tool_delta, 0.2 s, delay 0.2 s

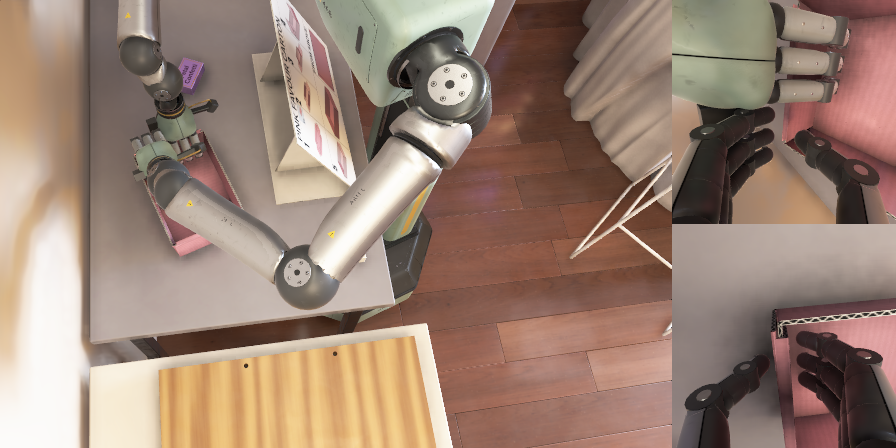R -247 1259 709, 3 100 -6, 46 -7 -89, 25, tips 0 -23 145, 23 21 146, 0 20 146, -23 21 146. L -295 1182 647, -33 71 62, 33 70 -63, 19, tips 0 20 145, 23 -18 147, 0 -17 146, -23 -17 146. Base. Camera 1285, 8 92 39, 100 -8 0

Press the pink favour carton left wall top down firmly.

R500500499500500500501t500499499i500500500m500500500r500500500 L510513483491500500499t500500500i500500500m500500500r500500500 B500500500
